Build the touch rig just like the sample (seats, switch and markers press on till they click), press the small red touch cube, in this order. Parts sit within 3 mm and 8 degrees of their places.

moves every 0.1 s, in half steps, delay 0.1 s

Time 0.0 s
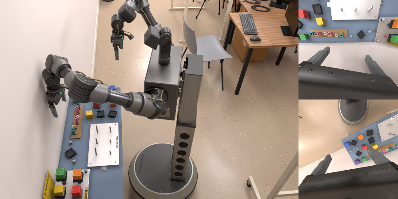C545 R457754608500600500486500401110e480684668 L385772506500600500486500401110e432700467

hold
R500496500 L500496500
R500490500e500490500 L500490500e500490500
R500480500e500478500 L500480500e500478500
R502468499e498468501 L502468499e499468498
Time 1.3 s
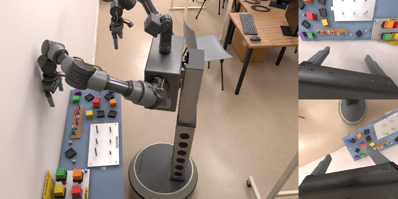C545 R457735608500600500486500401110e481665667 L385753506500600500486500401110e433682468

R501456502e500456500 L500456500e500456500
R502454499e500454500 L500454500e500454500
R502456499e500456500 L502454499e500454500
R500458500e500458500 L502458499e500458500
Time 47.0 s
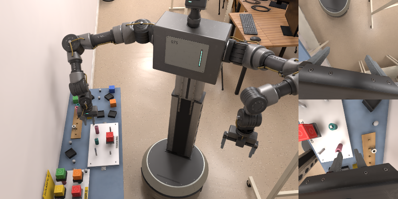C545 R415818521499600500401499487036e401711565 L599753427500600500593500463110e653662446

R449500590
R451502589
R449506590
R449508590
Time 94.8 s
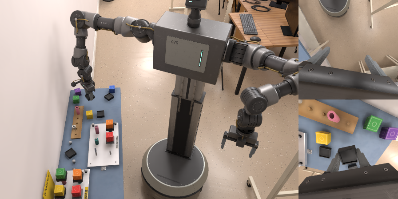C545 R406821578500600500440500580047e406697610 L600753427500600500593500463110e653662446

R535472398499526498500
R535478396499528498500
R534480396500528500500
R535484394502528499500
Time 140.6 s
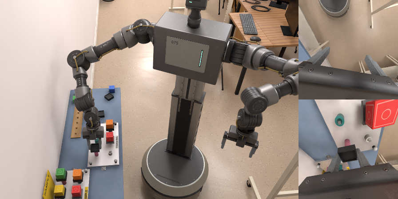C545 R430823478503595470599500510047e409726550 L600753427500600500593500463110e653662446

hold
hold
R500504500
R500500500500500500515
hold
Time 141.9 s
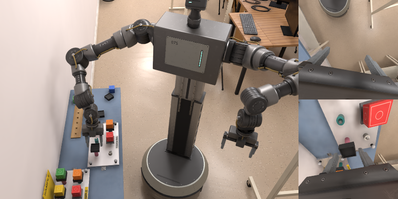C545 R429817480503596471599501511062e407722552 L599753427500600500593500463110e653662446

R495490604512498501500
R494502611512496501500
R492506612513496500500
R494508611513498500500
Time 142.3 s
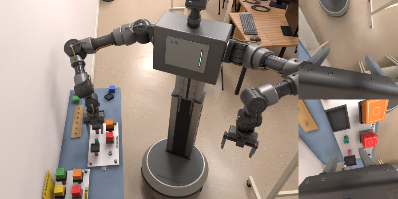C545 R428814501502597478599501513062e403718565 L599753427500600500593500463110e653662446

R495510608512498501500
R494514611512498501500
R493516609512496501500
R494520611512496501500
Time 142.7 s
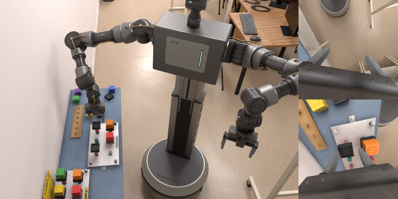C545 R427816524502599486599500514062e401714580 L599753427500600500593500463110e653662446

R494524606512498501500
R493530604512498501500
R494536602512498501500
R496538581510498502500
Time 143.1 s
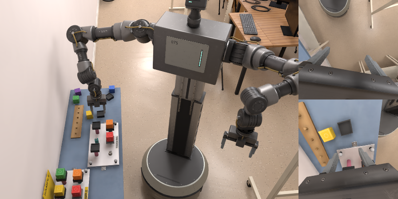C545 R426821546501600495599500516062e402711592 L599753427500600500593500463110e653662446

R496540559e503504507
R496536530503500501500
R499530512
R501520502
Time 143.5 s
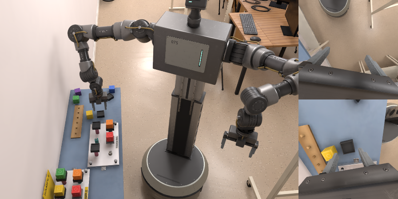C545 R425829559500600499598500517062e403712594 L599753427500600500593500463110e653662446

R500512500
hold
hold
hold
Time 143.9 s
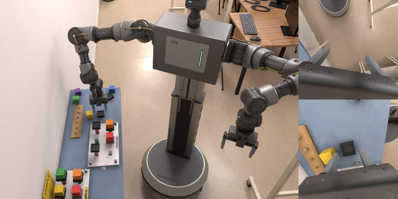C545 R425833560500600500599500517062e403714593 L599753427500600500593500463110e653662446

hold
R500514500502498499500
R499528503502496499500
R499538503
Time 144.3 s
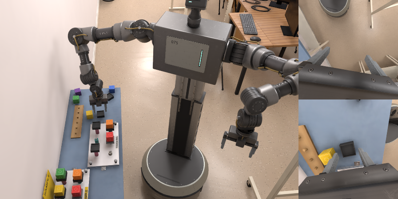C545 R425833560500600500598500518062e403714593 L599753427500600500593500463110e653662446

R500538500
R502530499
R502518499
R501510502
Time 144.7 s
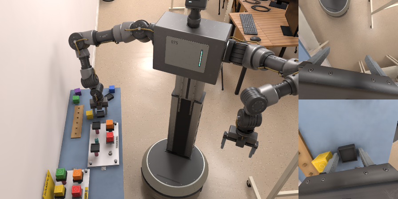C545 R425841560500600500598500519062e404719590 L599753427500600500593500463110e653662446

hold
hold
R499498498500500500460
R499498498500500500460
R500500500500500500460
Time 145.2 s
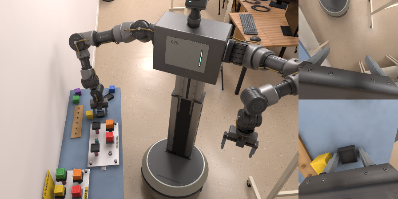C545 R425842560500600500598500519062e404720589 L599753427500600500593500463110e653662446

R500500500500500500460
R500500500500500500490
R500500500500500500490
R500498500500500500490
R500482500
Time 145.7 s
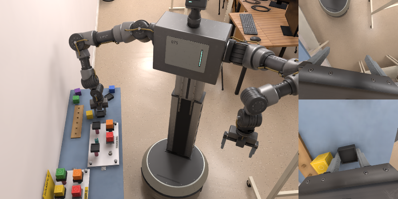C545 R425842560500600501598500519047e404720589 L599753427500600500593500463110e653662446

R501462497
R500442487
R503428472500502500500
R502422451
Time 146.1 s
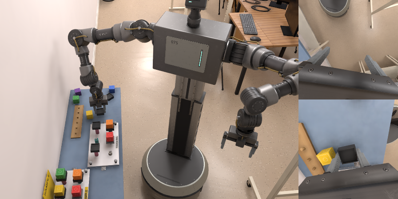C545 R425833558500600500598500519047e403716591 L599753427500600500593500463110e653662446

R504430432500502500500
R503440415
R504452408502504499500e492502435
R506462403
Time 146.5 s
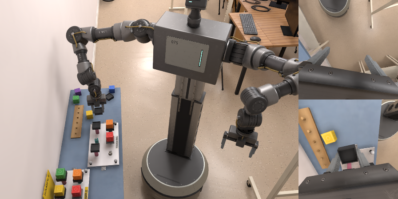C545 R425819543500600500599500517047e402712588 L600753427500600500593500463110e653662446

R505470401500504500500
R506480398500504500500
R507488396500504500500
R507500396501504502500
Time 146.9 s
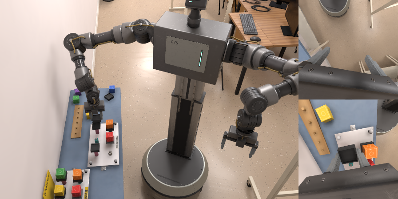C545 R426813522501600500599499514047e401714572 L599753427500600500593500463110e653662446

R506510398
R504522414500502500500e520518420
R504532432
R502536462498502501500
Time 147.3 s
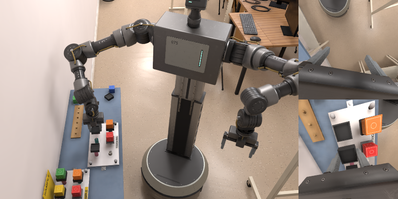C545 R428817503501600501599499512047e405719553 L599753427500600500593500463110e653662446

R501534484
R499526498
R500518500
R500510500
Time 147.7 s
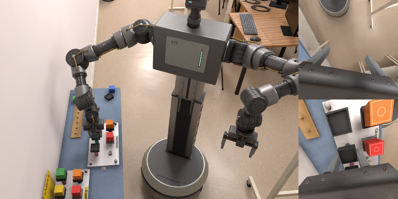C545 R428823499500600500599500511047e408723547 L599753427500600500593500463110e653662446

hold
hold
hold
hold
hold
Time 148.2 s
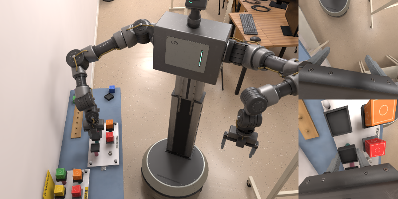C545 R428824499500600500599500511047e408723547 L600753427500600500593500463110e653662446

R498506501
R498512501500502500500
R498512501
R498510501
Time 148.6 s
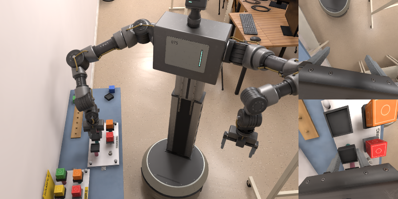C545 R428825499500600500599500511047e409724547 L599753427500600500593500463110e653662446

R500510500
R501512502
R500514500
R500514500
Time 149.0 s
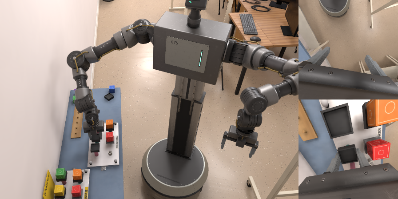C545 R427827499500600500599500510047e409725547 L599753427500600500593500463110e653662446

R500510500
R500510500
hold
hold
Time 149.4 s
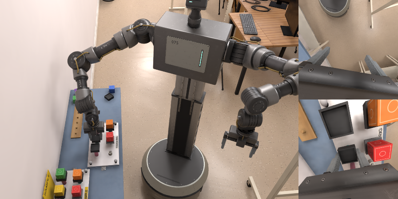C545 R427829499500600500599500511047e410726547 L600753427500600500593500463110e653662446

hold
R500506500
R500502500500500500514
R500502500500500500513
hold
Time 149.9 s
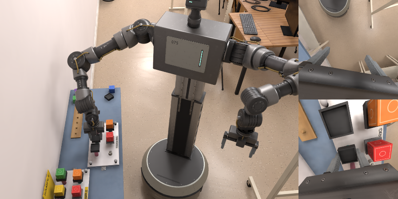C545 R427829499500600501599500511047e410726547 L600753427500600500593500463110e653662446

hold
R501496502
R501480502
R497460503
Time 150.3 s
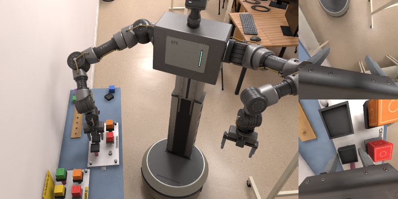C545 R427829499500600500599500511060e409726547 L599753427500600500593500463110e653662446

R489448525500498500500
R481448550500496500494
R473462581500494500500
R466478599500492500500e473462594
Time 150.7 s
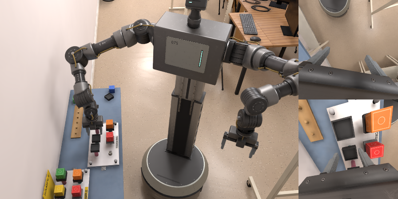C545 R426819504500600500599500512058e406721553 L600753426500600500593500463110e653662446

R462492608500492500500
R462498608500492500500
R464506607500492500500
R463510605499492498500
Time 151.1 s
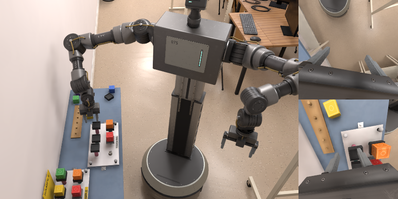C545 R418816526499600500598501518054e401714574 L599753427500600500593500463110e653662446

R465518604501492497500
R465526602502492499500
R471534581500494500500
R478538558
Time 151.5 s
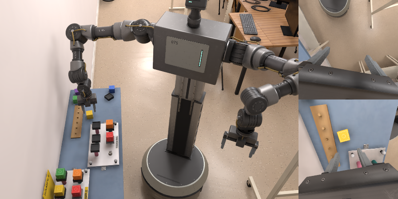C545 R410820547500600501597500524054e402709591 L600753427500600500593500463110e653662446

R488536532500498500500
R494530511
R500520500
R502512499
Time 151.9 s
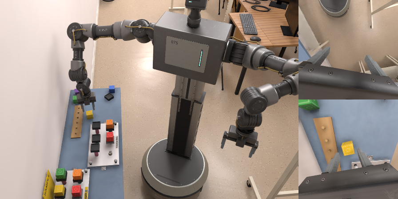C545 R407827556500600500597500525054e402709594 L599753427500600500593500463110e653662446

hold
hold
hold
hold
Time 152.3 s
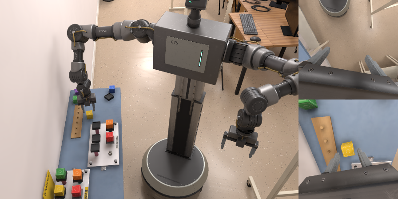C545 R407829556500600500597500525054e402710593 L599753427500600500593500463110e653662446

R499512498
R499524498499500503500
R499538498
R499542498
